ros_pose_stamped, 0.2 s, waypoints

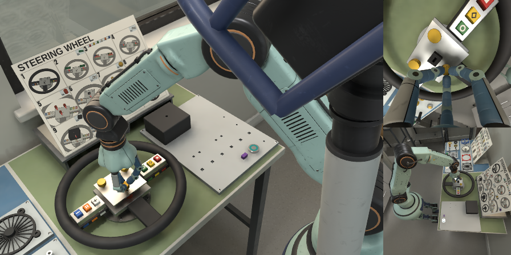R 458 197 100, 0 1 -100, -99 -10 0, 10, tips 0 -14 145, 11 5 144, -12 6 145. Base. Camera -84 494 823, 51 -53 -68, -75 -66 -5
pose: {position: {x: 0.4580, y: 0.1972, z: 0.1001}, orientation: {x: -0.742, y: 0.671, z: 0.001, w: 0.003}}
gripper: {position: 0.0100}
thumb: {thumb_x: 0.0000, thumb_y: -0.0141, thumb_z: 0.1448}
index: {index_x: 0.0108, index_y: 0.0053, index_z: 0.1442}
middle: {middle_x: -0.0116, middle_y: 0.0057, middle_z: 0.1446}
base: {forward: 0.0000, left: 0.0000, turn_left: 0.000}

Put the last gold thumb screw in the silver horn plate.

pose: {position: {x: 0.4590, y: 0.1971, z: 0.0961}, orientation: {x: -0.741, y: 0.671, z: 0.001, w: 0.002}}
gripper: {position: 0.0000}
thumb: {thumb_x: 0.0000, thumb_y: -0.0101, thumb_z: 0.1429}
index: {index_x: 0.0048, index_y: 0.0023, index_z: 0.1412}
middle: {middle_x: -0.0045, middle_y: 0.0027, middle_z: 0.1409}
base: {forward: 0.0000, left: -0.0001, turn_left: 0.000}
